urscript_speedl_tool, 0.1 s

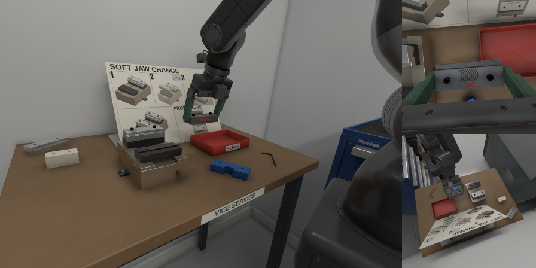R 13 131 589, -20 95 26, 79 0 61, 104. Camera 265, 2 31 95, 100 -7 0

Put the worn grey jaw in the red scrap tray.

speedl(in_tool([0.036, 0.225, 0.098, 0.02, -0.05, -0.11]), a=5)
rq_move(38)
